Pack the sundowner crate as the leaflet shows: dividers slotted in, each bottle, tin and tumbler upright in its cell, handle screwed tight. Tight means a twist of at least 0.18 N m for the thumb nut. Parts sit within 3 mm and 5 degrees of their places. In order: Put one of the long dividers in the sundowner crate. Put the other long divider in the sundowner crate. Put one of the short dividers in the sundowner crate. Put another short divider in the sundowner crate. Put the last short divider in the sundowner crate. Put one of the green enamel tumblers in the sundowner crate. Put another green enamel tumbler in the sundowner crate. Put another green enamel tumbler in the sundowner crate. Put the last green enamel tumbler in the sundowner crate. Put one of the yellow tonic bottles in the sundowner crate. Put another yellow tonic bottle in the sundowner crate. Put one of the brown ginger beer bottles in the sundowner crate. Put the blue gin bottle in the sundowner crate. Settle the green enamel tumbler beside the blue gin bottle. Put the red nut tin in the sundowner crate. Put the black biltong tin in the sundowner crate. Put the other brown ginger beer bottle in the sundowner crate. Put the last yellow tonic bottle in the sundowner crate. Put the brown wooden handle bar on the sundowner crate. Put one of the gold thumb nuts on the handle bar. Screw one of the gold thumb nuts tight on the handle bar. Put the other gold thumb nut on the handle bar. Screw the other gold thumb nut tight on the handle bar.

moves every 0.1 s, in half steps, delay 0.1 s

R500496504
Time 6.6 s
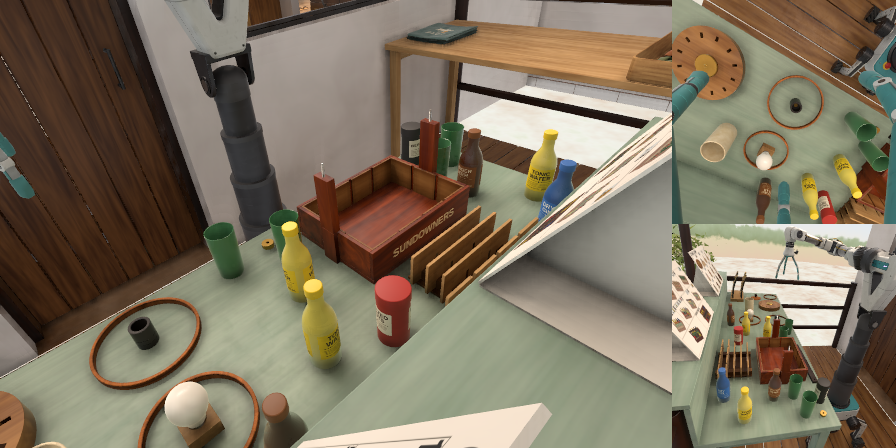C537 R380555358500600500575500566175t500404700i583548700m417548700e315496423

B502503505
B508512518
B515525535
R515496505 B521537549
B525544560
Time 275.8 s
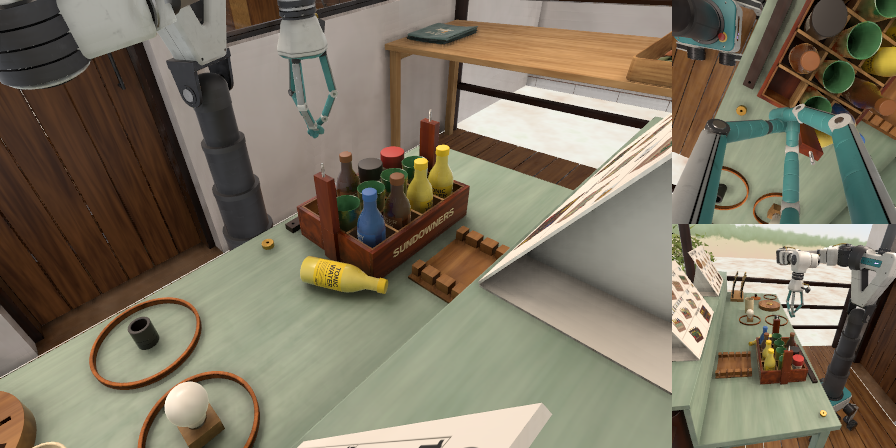C537 R482580429500600500566500425009t500505696i501487696m515502694e414515370

Ri495511501
Rt500495502i496512501m487496504
Rt500491503i501514503m483499506
hold
R499498503
Rt500493503i499513503m484498505
hold
R499500503t500492503i501514503m483499505
Rm483499506
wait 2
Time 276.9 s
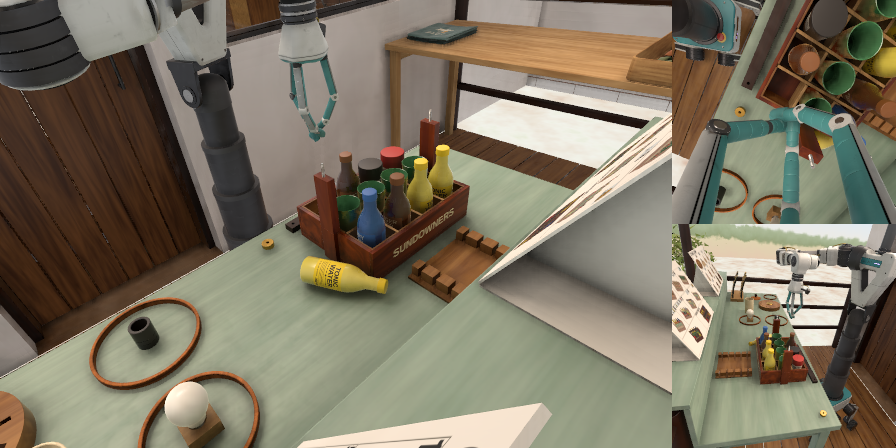C537 R483581429500600500566500425009t500505696i502487696m515503694e414516370

hold
Ri500514503
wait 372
R499496503i502510503m485502505
R500490496500504500500t500491503i503512503m483500506
R499478487501508502500i502512503
R501466476502514503500t500486503i507515503m478502506
R502456466503518505500t500491503i503512503m482500506
R503454456503522505500t500486504i507515504m477503506
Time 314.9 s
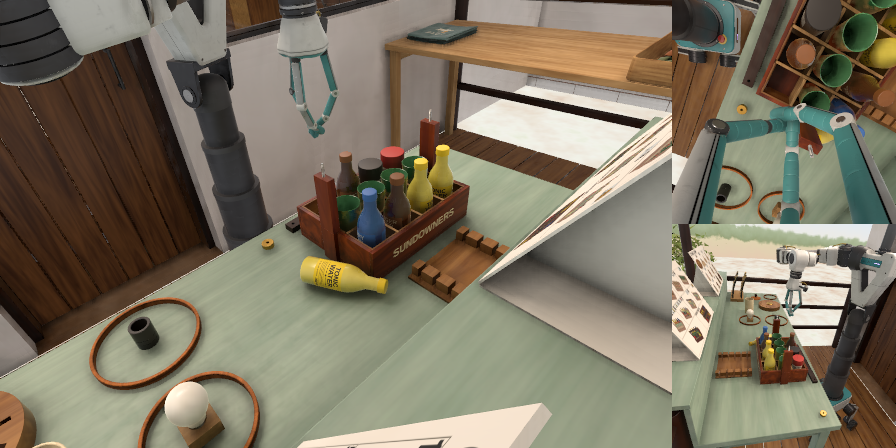C537 R483578426499600500563501422008t500504696i503487696m515503694e413514370

R501460445504526507500t500492503i502513503m483499505
R500476427504532510500t500486503i506516503m479502505
R498490409504536510500t500497501i497508501m490500503
R499502400505540511500t500494500i502506500m493502501
R502504396505540509500t500498500i501503500m497501500
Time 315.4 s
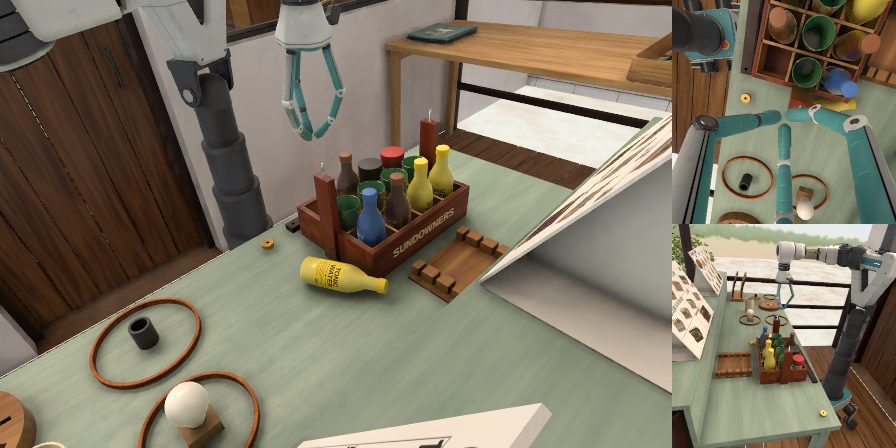C537 R483572410493600505542507410006t500491700i509503700m492505700e407510368

R502504396505542509500t500492500i507505500m493503500
R502506396505540509500t500499500i502501500m498501500
R501512403505540511500t500494500i505503500m495503500
R502522412505540511500t500491500i508505500m492505500
R505538429504542510500t500485500i513508500m487507500e500506500
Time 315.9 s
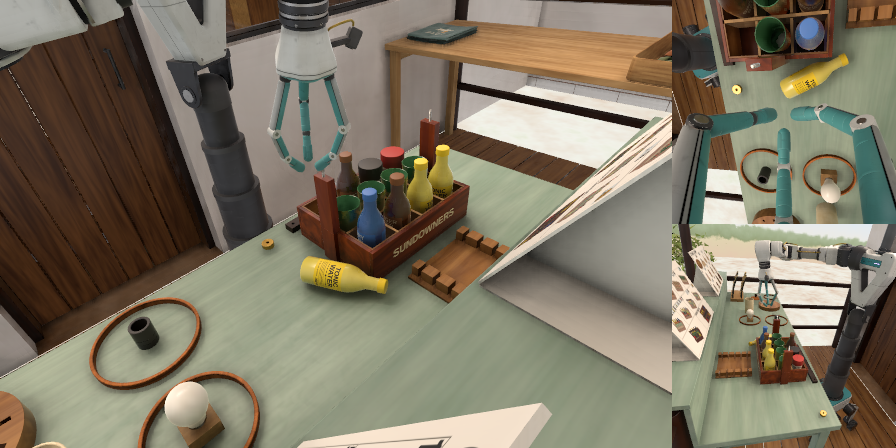C537 R483574388488598513511515402021t500483700i515508700m485508700e401510367

R509556445504542510500t500484500i515509500m485508500
R509574461504540510500t500483500i515509500m485509500
R514588473504540510500t500483500i515509500m485509500
R514598480504540510500t500485500i514508500m486508500
R513600487505538509500
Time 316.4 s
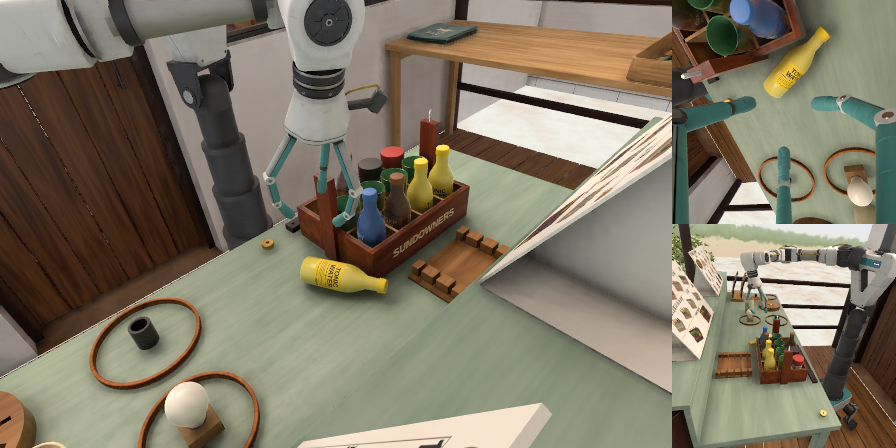C537 R485589377486597521479518404075t500455700i538522700m462522700e404514368

R508590498503528505500
R504576510
R499564517
R496558521e503518505
R496558524
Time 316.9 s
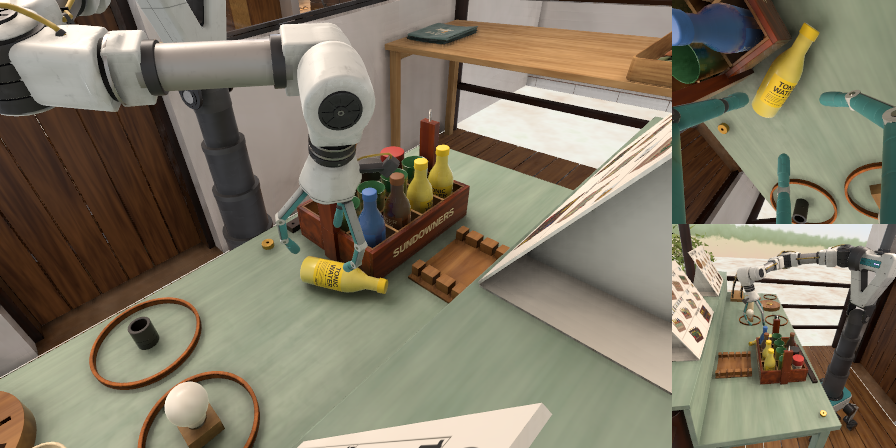C537 R486607378486596526464519409089t500449700i544526700m456525700e407522369

R497556525
R496550524
R496536517
R496520509
hold
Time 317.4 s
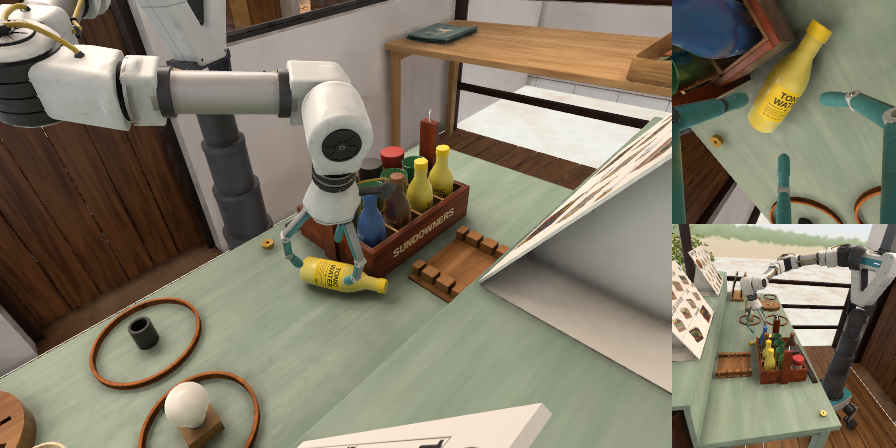C537 R486619382486596526464519409089t500449700i544526700m456525700e407526371

hold
hold
R499502506
R498510508
R496518512
R494524513
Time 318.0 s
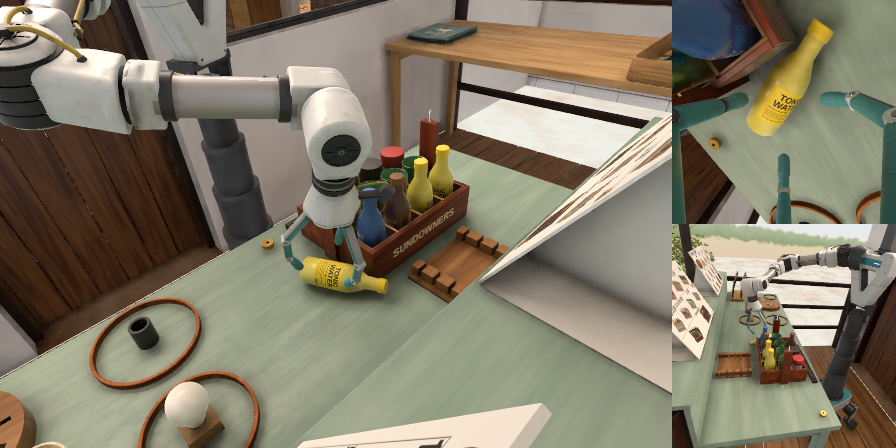C537 R486621382486596525464519409089t500449700i544526700m456525700e407527371

R494528513
R493530511
R495530510
R495530510
R494530513
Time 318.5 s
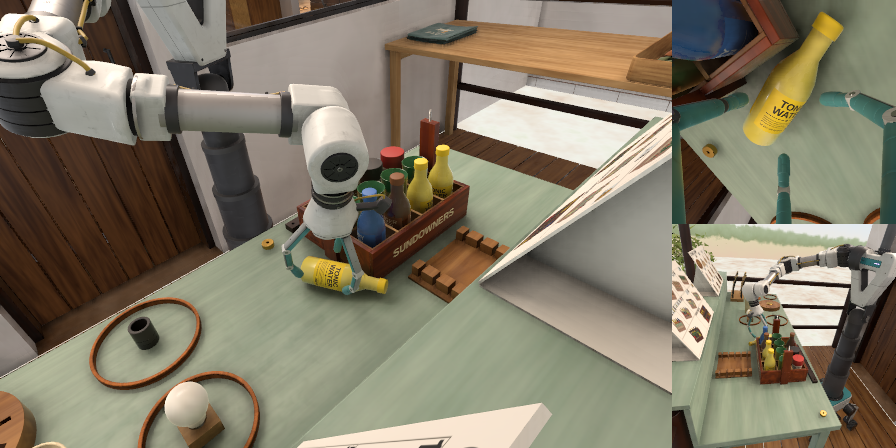C537 R485627384486596526464519409089t500449700i544526700m456525700e407529372

R496528512
R496524512
R496518509
R497510507
hold
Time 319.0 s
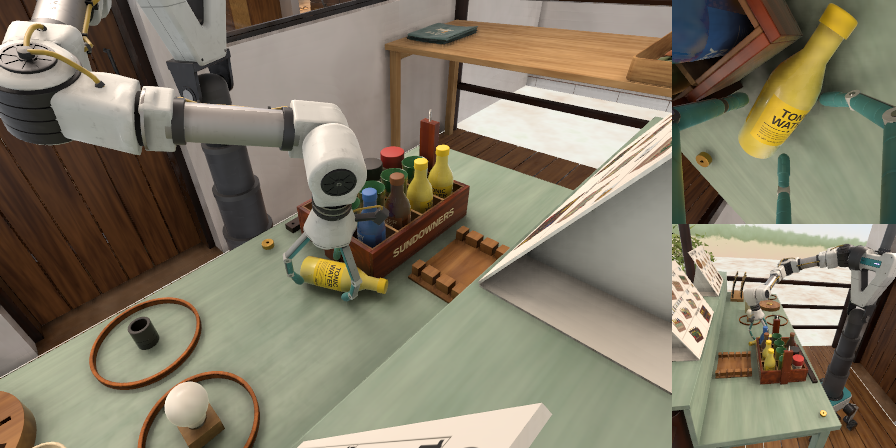C537 R484633386486596526464519409089t500449700i544526700m456525700e407532373

hold
Rt500502500i498499500m502499500
Rt500508500i493496500m507496500
Rt500512500i490494500m510494500
Rt500512500i490494500m511494500
Rt500502499i498499499m502499499
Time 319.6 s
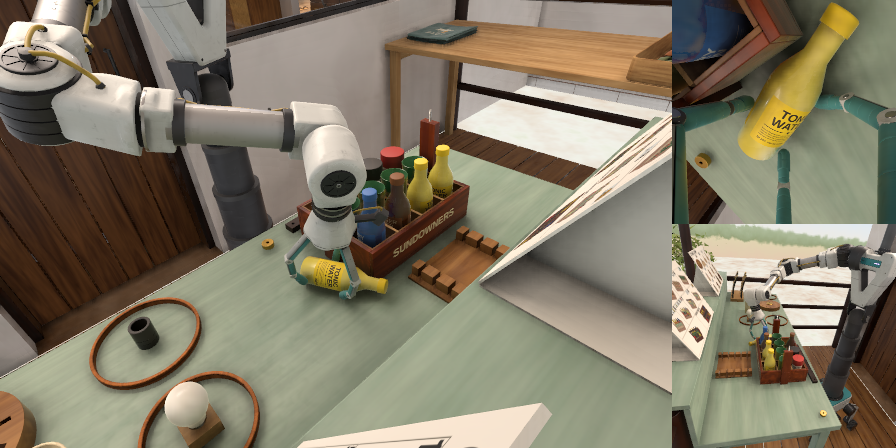C537 R484634386486596526464519409072t500458700i537522700m464521700e407533373

Rt500510497i488492497m511493497
Rt500520495i476485494m522486494
Rt500525494i471481491m527483492
Rt500525494i478481493m520483494
Rt500531493i485477494m515480495
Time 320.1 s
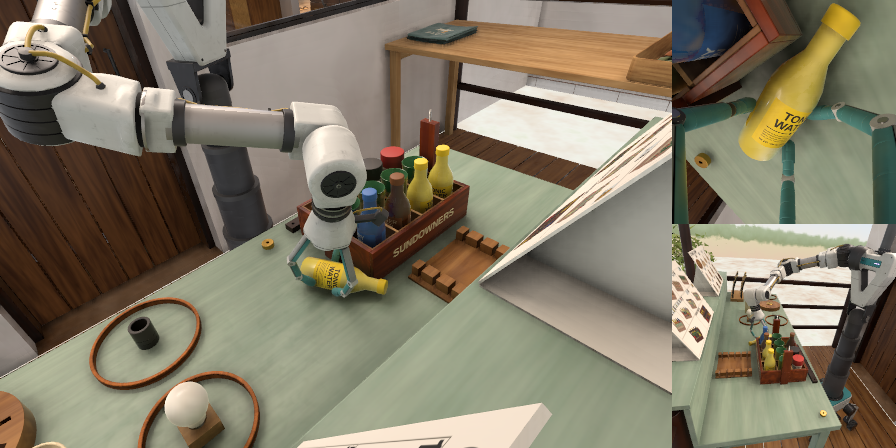C537 R484634386486596525464519409055t500460699i523521698m478519697e408533373

Rt500527495i491478496m506480497
Rt500525496i494478497m503480498
Rt500523496i497479497m500481498
Rt500522496i501480498m497483499
Rt500522496i503483498m495485499
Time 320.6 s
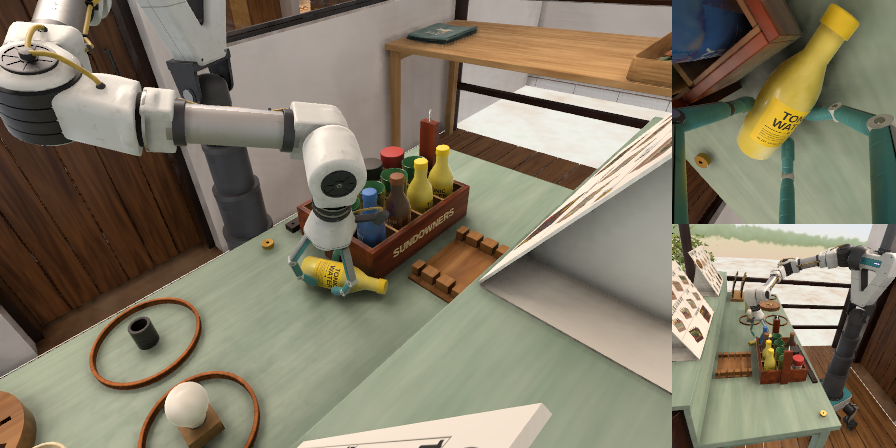C537 R484634386486596525464519409052t500458699i522519698m480517697e408533373

R498494501t500521496m495486499
R497490499
R496484498t500523496i502483498m496485499
R495478496t500525496i500482497m498484498
R496474493i499481497m499482498
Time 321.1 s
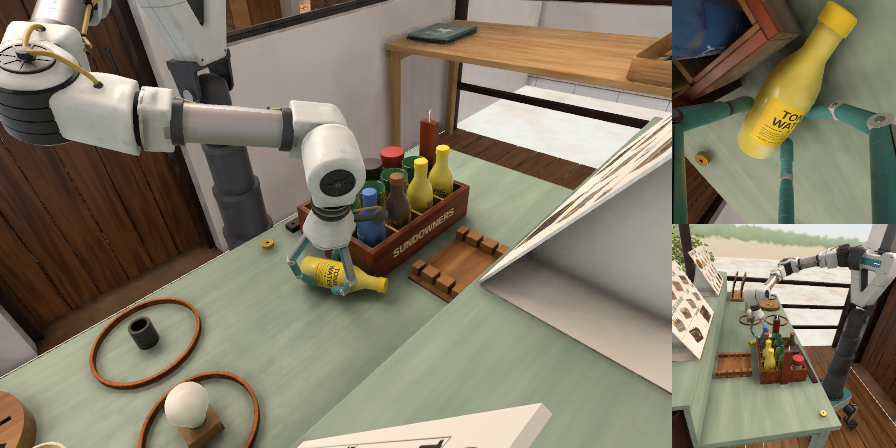C537 R483633386486596525464519409054t500457699i523518698m478517698e407532373

R496472493
R495468489t500526495
R494464487i499481497
R493460485e492478491
R492458486
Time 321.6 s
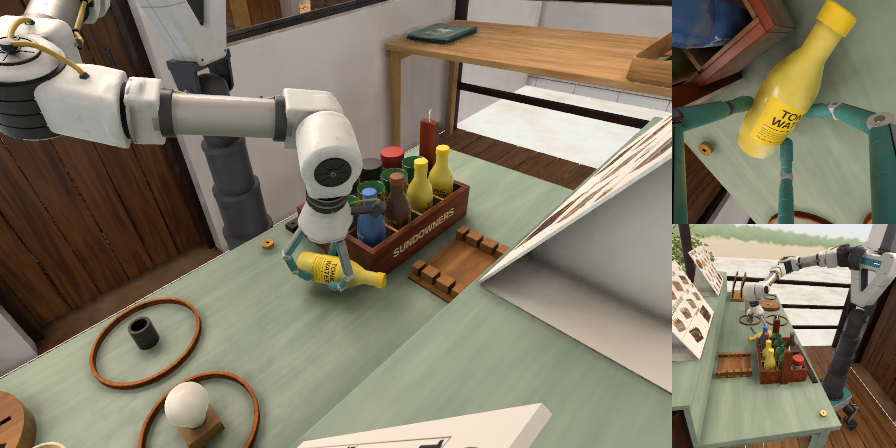C537 R482627383486596525464519409053t500457699i524517698m478516698e405530372

R493464488
R495470491
hold
hold
hold
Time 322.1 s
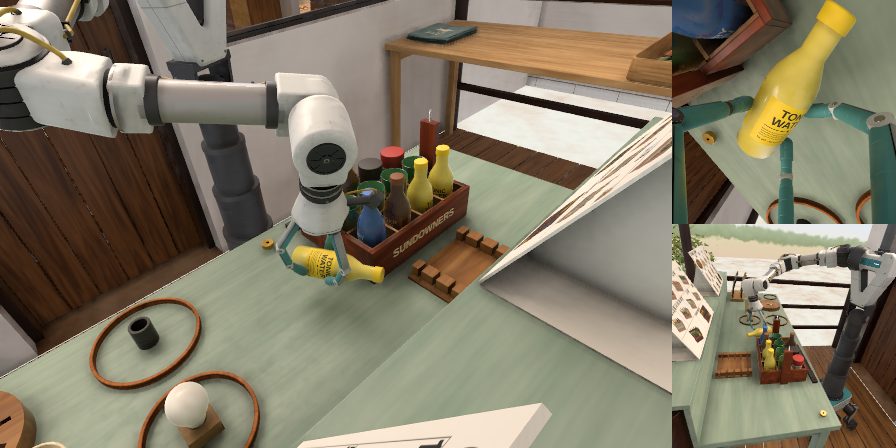C537 R481621380486596525464519409053t500457699i524517698m478516698e403526370

hold
R500492500501500497500
R501490497501500490500
R502488496501498483500
R503488493503498477500
R505486492502498473500
R505484490503498470500
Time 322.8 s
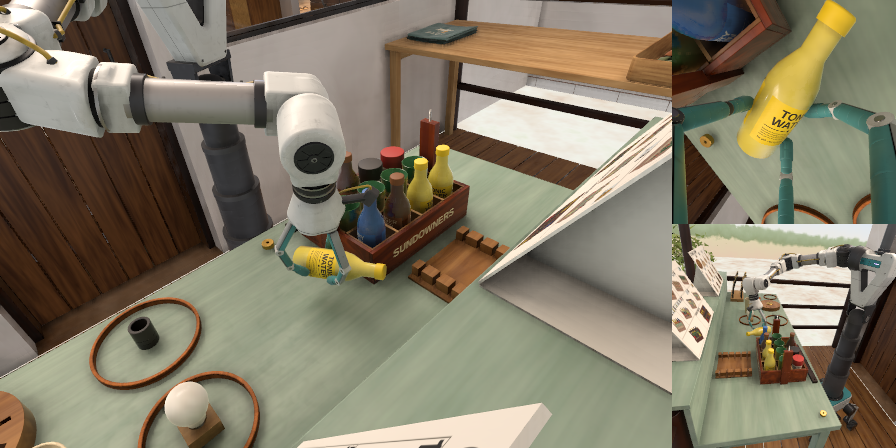C537 R482621379494596526466523409054t500457699i524517698m478516698e399525369

R505482490503498470500
R504482488502498468500
R505484490502498468500
R505486490502498468500
R507484489500500469500
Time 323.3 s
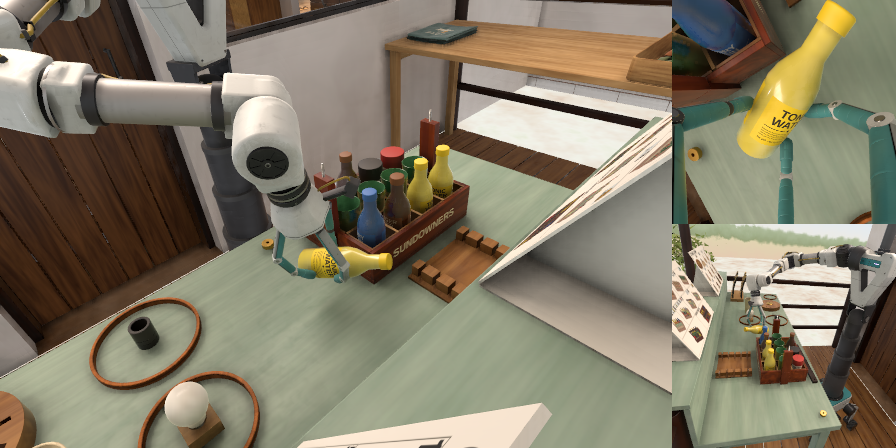C537 R485618376515595528474531408054t500457699i524517698m478516698e387523369

R507486489500500469500
R507486489499500468500
R508488490499500468500
R510490489497500469500
R510492489496500470500
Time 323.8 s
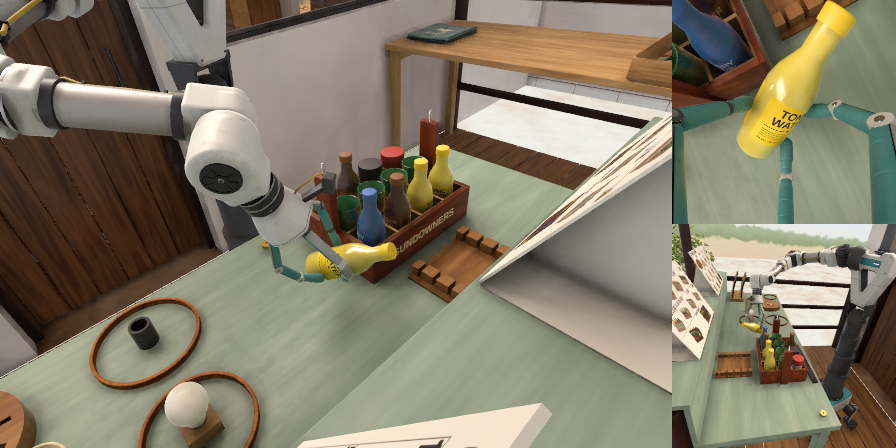C537 R489616373537589528482536408054t500457699i524517698m478516698e376521369

R510492489496502470500
R509494488495502468500
R507494489493502469500
R507496489493502469500
R510498489491502470500
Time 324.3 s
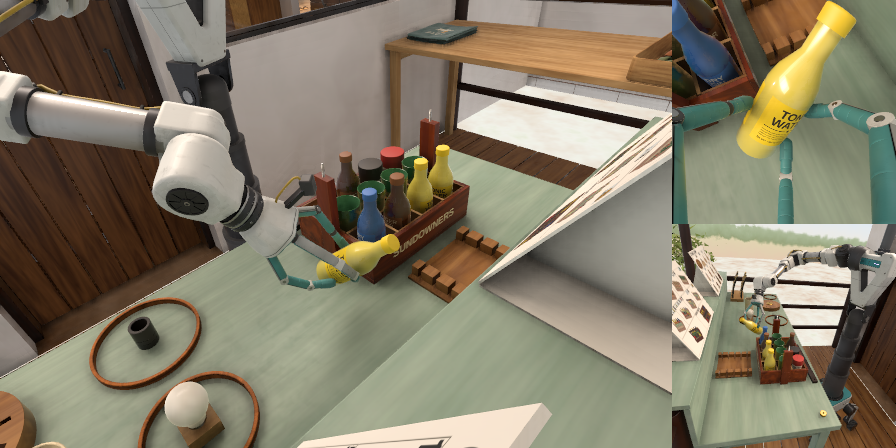C537 R493615370556579524490536407054t500457699i523517698m478516698e369520370

R510500489491504470500
R512502488489504471500
R512504488489504471500
R513504490488504472500
R514506492488506472500
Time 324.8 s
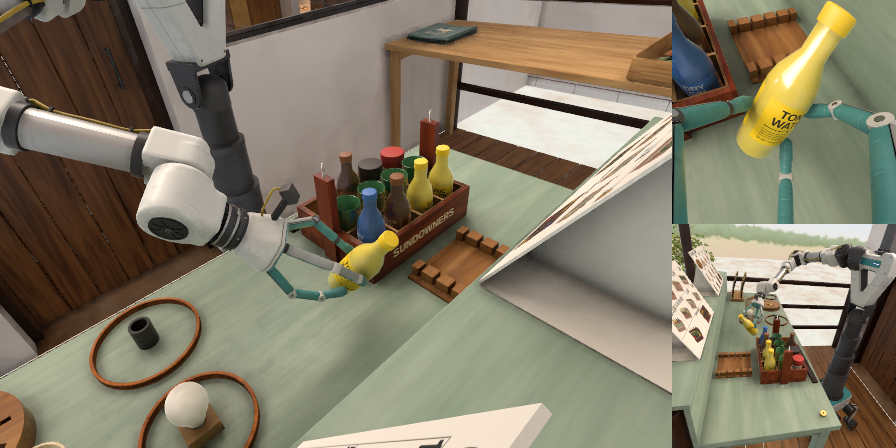C537 R496615366573566518495531405054t500456699i523517698m478516698e365521371

R512508493487506475500
R511508495487506475500e496532509
R514506501489506479500e488552519
R511506503488506481500e477572531
R509502504490506483500e473576536
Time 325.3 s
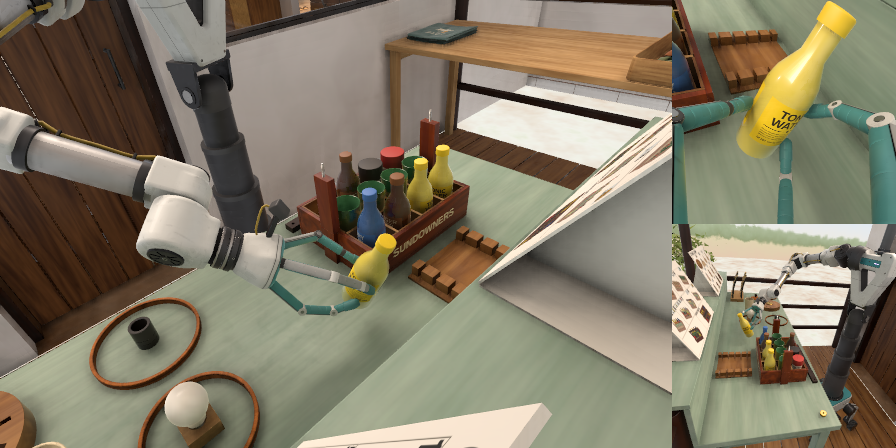C537 R500617362585552509497523403054t500456699i523517698m477516698e364527373

R508504502490506483500e475578539
R512504497486508481500e481584545
R516508495485510479500e485590552
R516510495482512478500e491592557
R513510494481512477500e497586556
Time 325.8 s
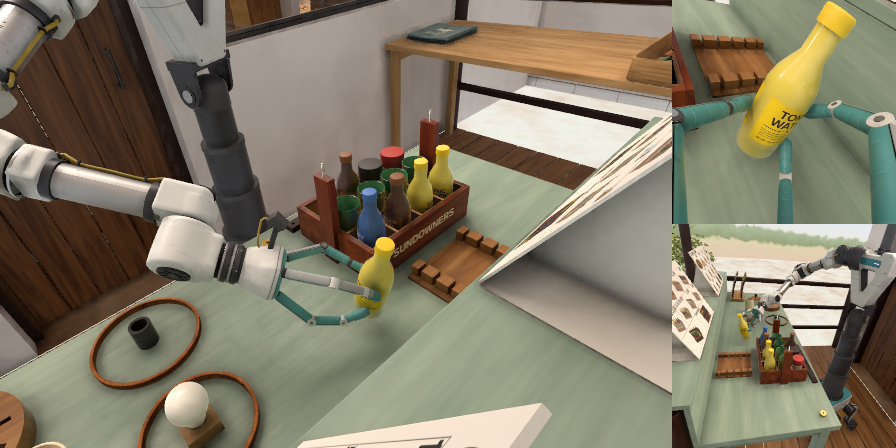C537 R503620359591541501495515401054t500456699i523517698m477516698e359545383

R514510496480512479500e505578553
R515506498481510481500e508570551
R514502501483508484500e509564549
R507502500489506490500
hold
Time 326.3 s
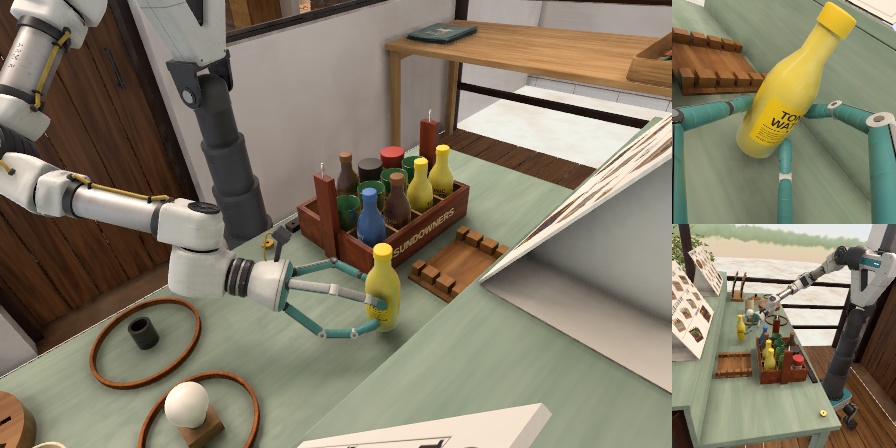C537 R506623356596526489488503401054t500456699i523517698m477515698e360561393

hold
hold
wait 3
R502492503
hold
hold
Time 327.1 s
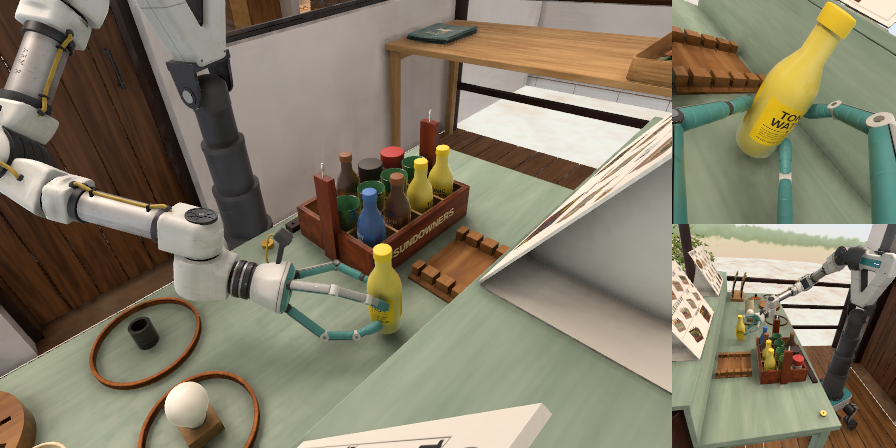C537 R507623356596524487486501401054t500456699i523517698m477515698e360563395

hold
R500498504
R500502504
R500508504498500501500
R500512504
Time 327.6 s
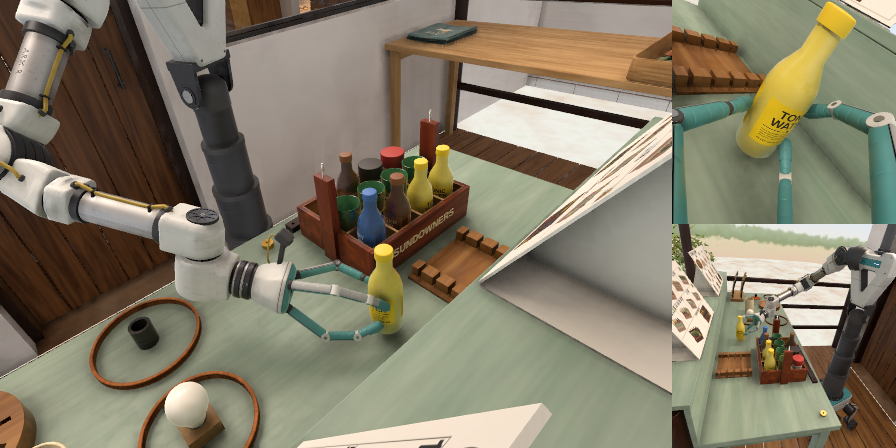C537 R507623356596524487487500401054t500456699i523516698m477515698e360564395

R500514504498500501500
R501514506498500501500
R500512504
R501508502
R501504502
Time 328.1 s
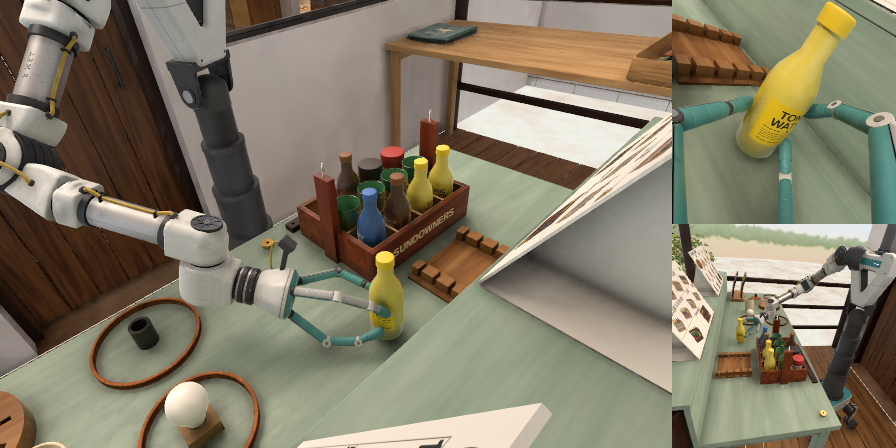C537 R507628356596525487487499401054t500456699i523516698m477515698e362567398

R499500503
hold
R499498503t500521496i497492498m500488498
Rt500507499i500495499m500496499
Rt500499500i501500500m499500500
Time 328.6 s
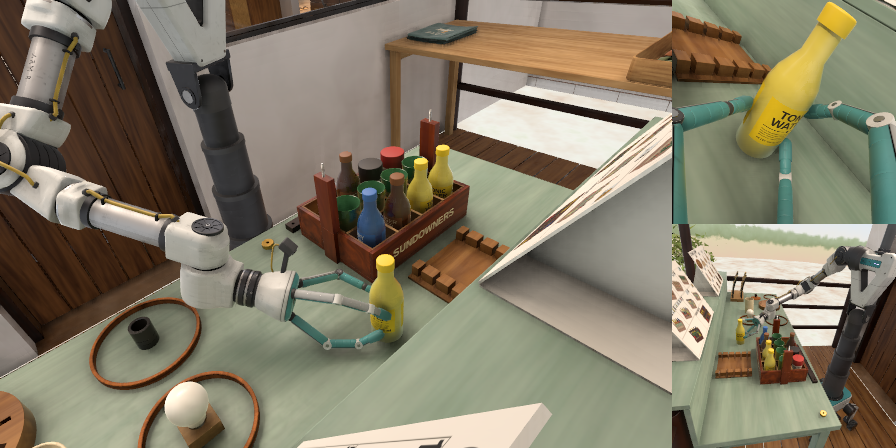C537 R507629356596525487487499401054t500457699i522518698m477516698e362568399

Rt500498500m499500500
R499496503t500498500i503500500m498501500
Rt500499500i503501500m497501500
Rt500495500i509503500m493504500
Rt500490500i519508501m484508501
Rt500493500i516506501m485507501
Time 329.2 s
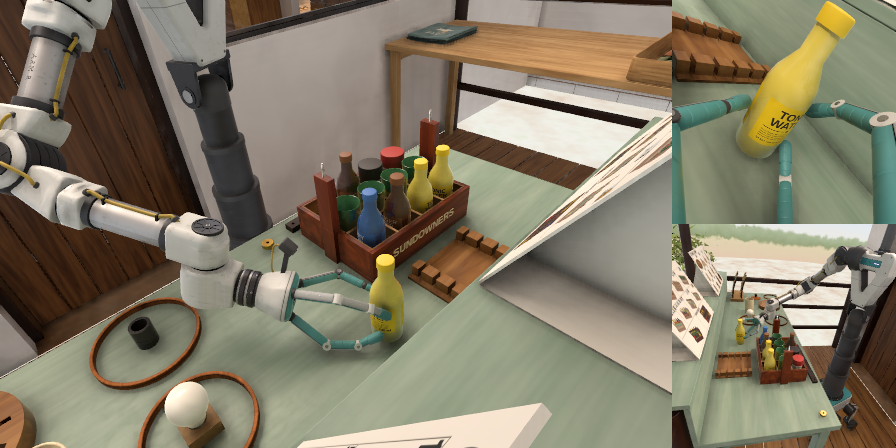C537 R507629356596525487487499401060t500453699i525519698m474517698e362568399

Rt500498500m489505501
Rt500503500
Rt500504500m496501500
Rt500504500m495501500
Rt500503500
Rm494501500
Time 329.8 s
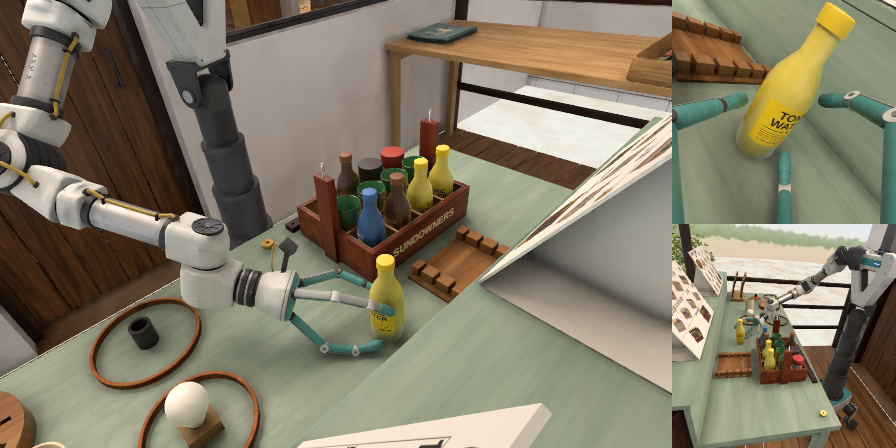C537 R508628356596525487487499401084t500450699i542525699m460524699e362568399

Rm494502500
Rt500499500i502501500m492503500
R496496505m491503500
R491492505t500498500m490503500
R488488507t500496501i504502501m487505500
R485486507t500496500m488504499
R490488506i503501500m490504499e488506512
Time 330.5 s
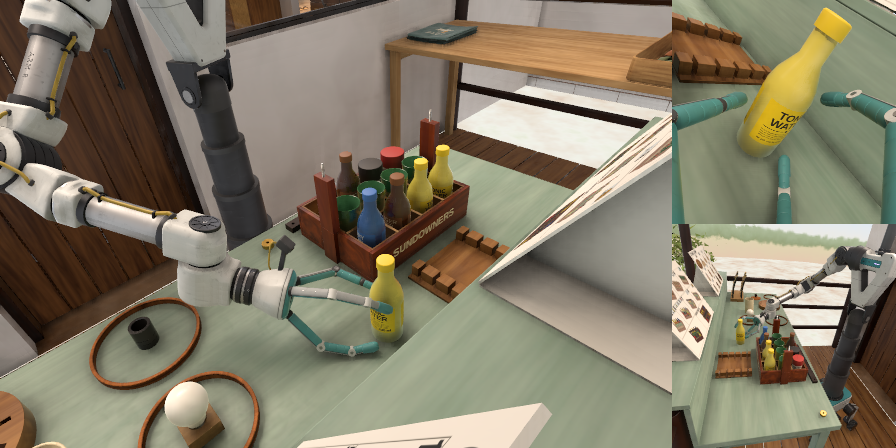C537 R506627356596525487487499401095t500447700i546527700m452528700e361567398

Rm493502499e494520525
Rm496501500e499532536
Rm498500500e501540544
Rm499499500e504546552
R500496504m500499500e509552560
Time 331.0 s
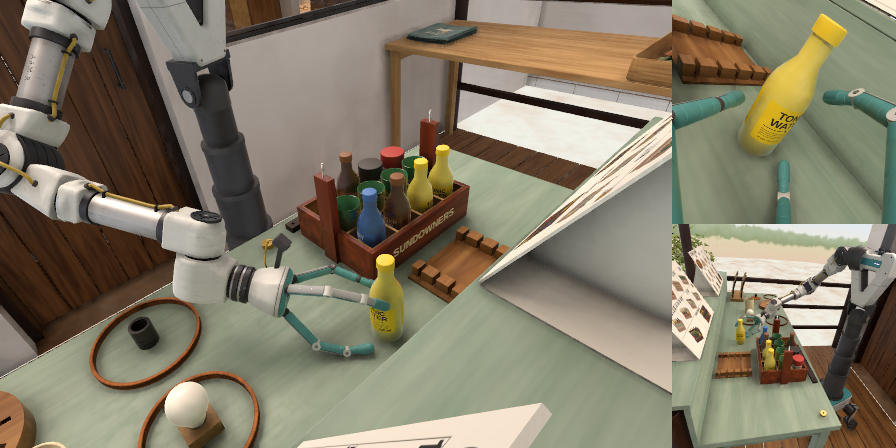C537 R505627356596525487487499401100t500445699i548527699m448530700e359569402

R498494504t500498500i501501500m499499500e510554566
R490484506m499499500e500540557
R478472506m500499500
R469462507m503500500
R464454506
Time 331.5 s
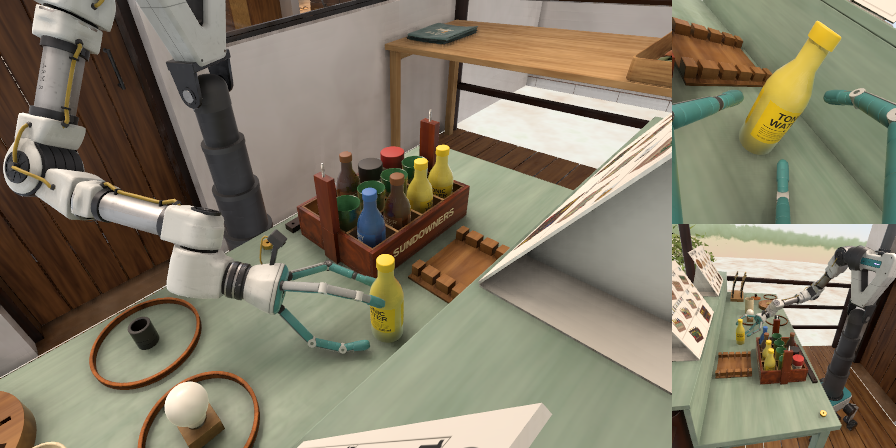C537 R503624357596525487487499401102t500443699i548528699m448528700e359577412

R462450507
R465448508499498503500
R473448510497494514500
R480446510494490525500
R487444510494488532500
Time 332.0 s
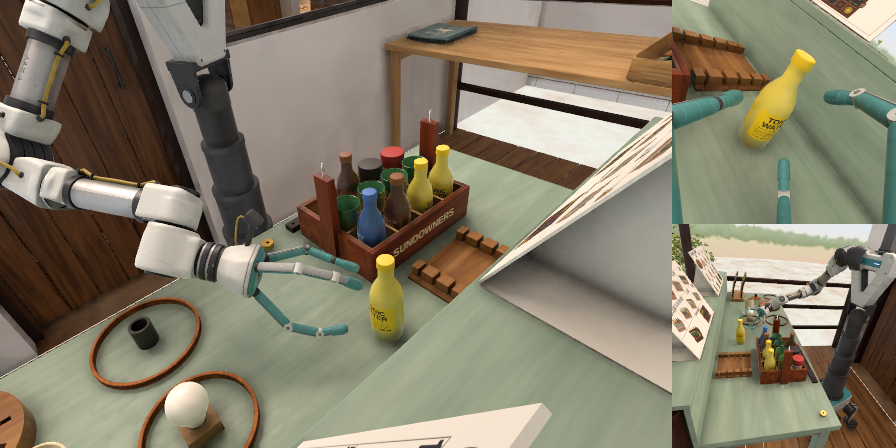C537 R495615358595530489489497401101t500443699i548528699m450529700e349571410

R489446509493488535500
R491446508493486535500
R492448510493486535500
R494448509494486536500
R498450508494486536500t500501500i499499500m501499500
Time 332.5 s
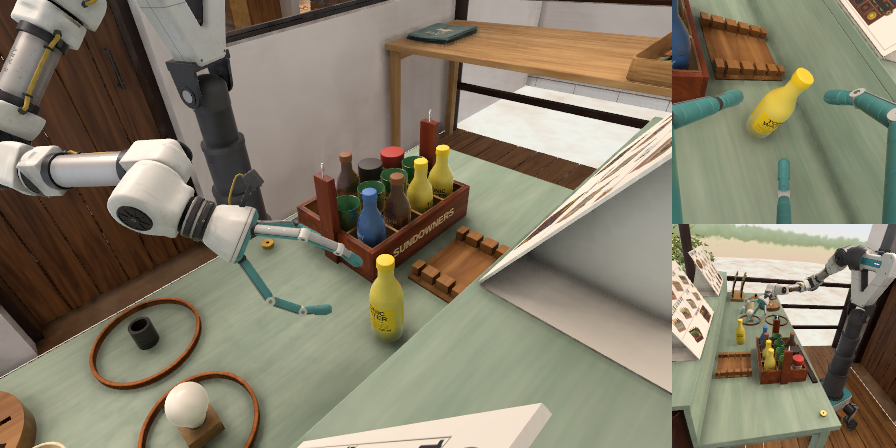C537 R492605359585553496500491400101t500443699i548528699m450529700e347564403

R502452508494486536500i500499500
R507456507494486536500t500503500i498499500m503499500
R512456504494486536500t500505500i494497500m505497500
R518456503494486536500t500510500i487493500m512493500
R524456501494488536500t500502500i498499500m502499500
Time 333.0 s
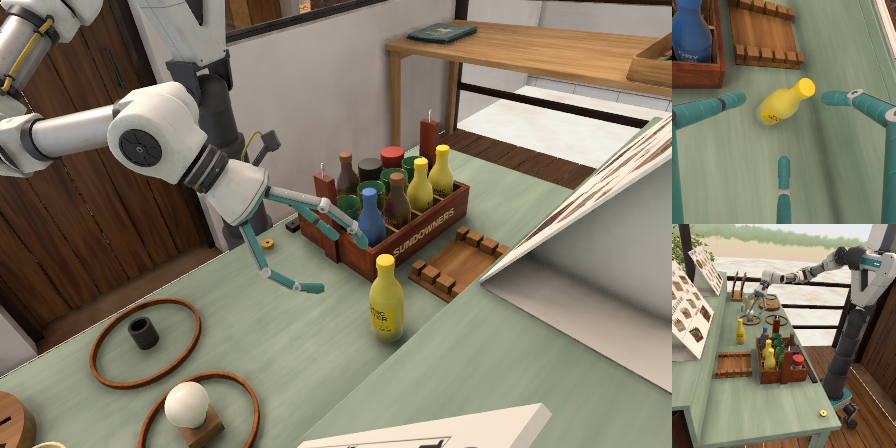C537 R492597361567574501513489402091t500448699i544526699m454526700e354551388

R529456501494488536500t500508499i492495499m509495499
R532458502494486536500t500498500i504502500m497502500
R534460502494486536500t500501500i501501500m499500500
R536462501494486536500t500498501
R537464503494486536500t500501500i499499500m501499500
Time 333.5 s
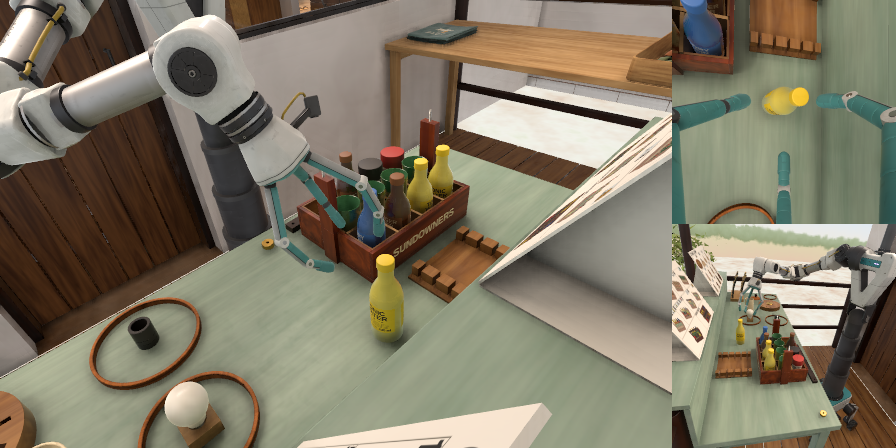C537 R497590360544590503526490404083t500452699i541524699m458524699e375545378

R537468503494486536500t500505500i492495500m508496500
R537476503494486536500t500502500i499499500m502499500
R540494501494488536500t500506499i494497499m506497499
R545514501494488536500t500499500i503502500m497502500
R545536501493488535500
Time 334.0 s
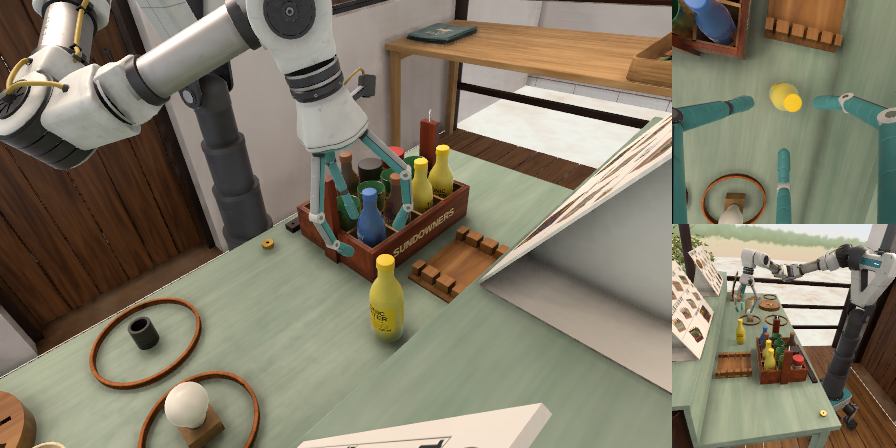C537 R503586360520598503537495407074t500456699i537521699m463521699e403543376

R542548500494488532500
R526552500495492522500
R512548500
R501548502497498502500
R498544501
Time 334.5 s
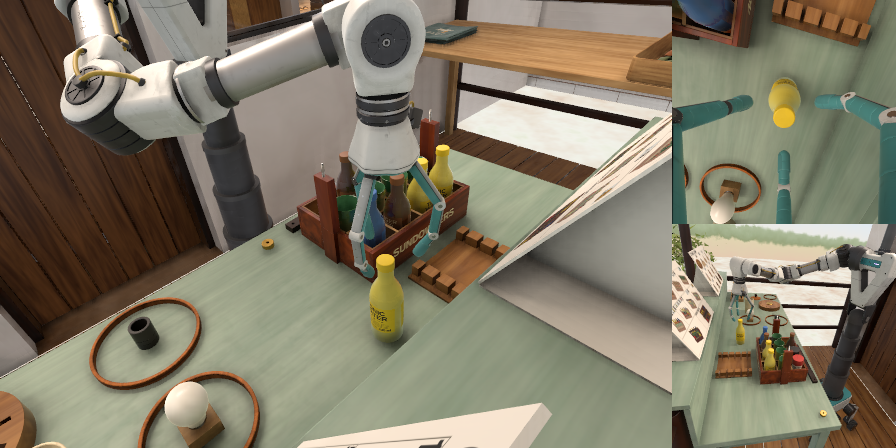C537 R510597359499600500544501410078t500455699i539523699m460523699e422542381

R498538501
R499526503
R499514503
R498504504
hold
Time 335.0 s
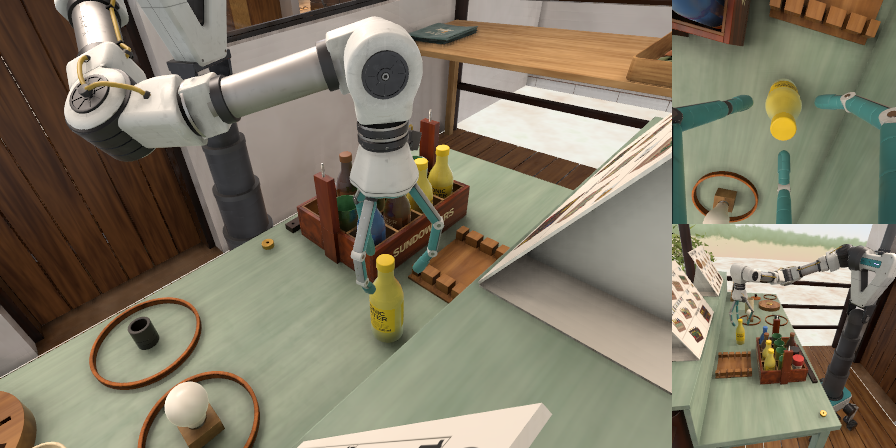C537 R510604359500600500545500411078t500455699i539523699m460523699e422545382

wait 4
R498498504
hold
hold
hold
R499504503m501500500
R498512501t500501500i499499500m501499500
R499524503
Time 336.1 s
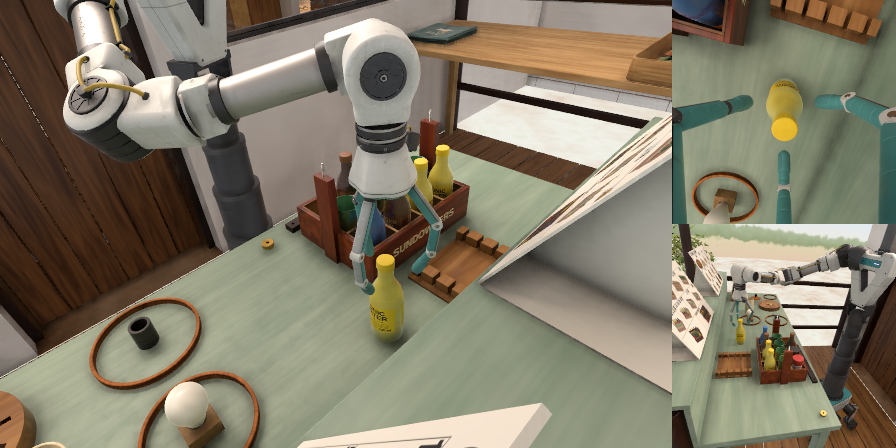C537 R509604359500600499545500411078t500455699i539523699m460523699e421545382

R499532503
R501536502
R501538502t500501500i499500500m501500500
R501538502
R500536504
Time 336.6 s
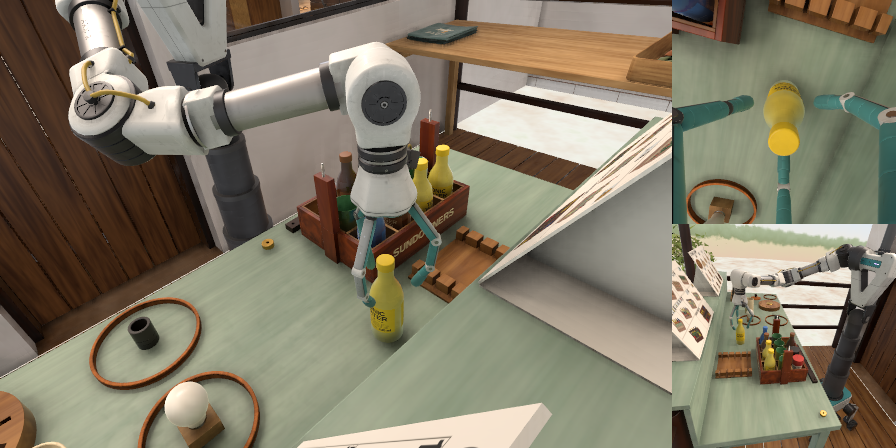C537 R509612358500600500545500411076t500456699i538522699m461522699e421547384

R499532503
R499524503
hold
R498504504
hold
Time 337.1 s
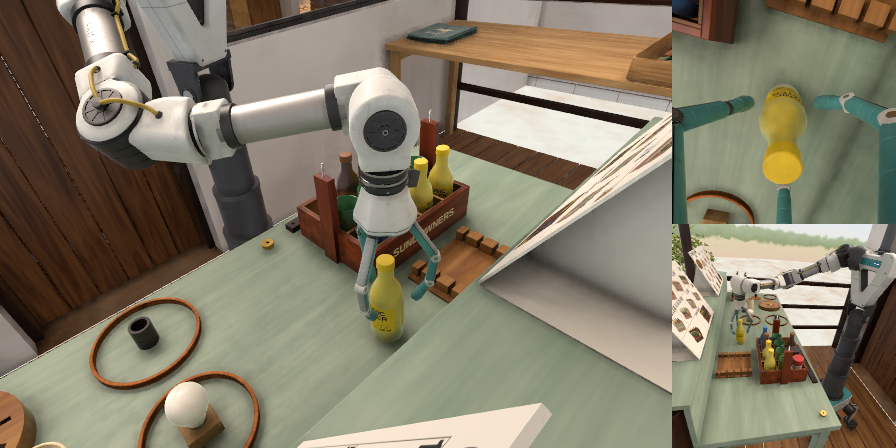C537 R510619358500600500545500411075t500456699i538522699m462522700e422550385

Rt500503500i498498500m502498500
Rt500505500i496497500m504497500
Rt500505500m504497500
Rt500505500i496498500m505498500
Rt500505500i496498500m505498500
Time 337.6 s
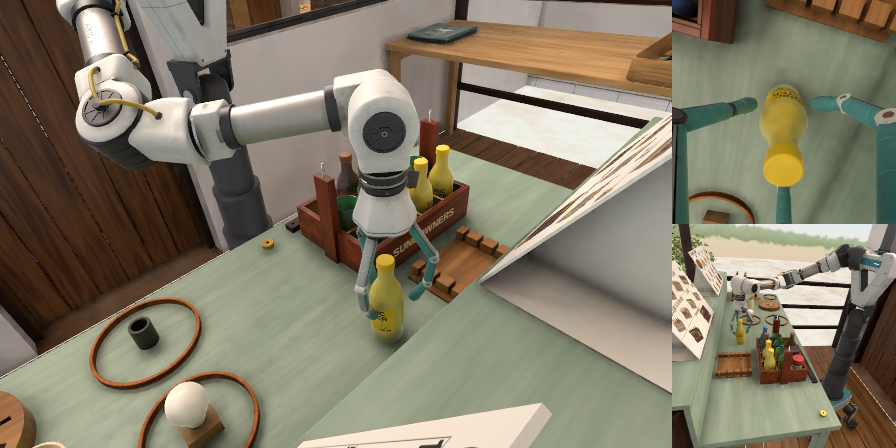C537 R509619359500600500545500411067t500461699i535520699m465520700e421550385

Rt500505500i496498500m505498500
Rt500505500i496498500m504497500
Rt500505500i496498500m504497500
Rt500505500i496498500m504497500
Rt500499500i496498500m505497500
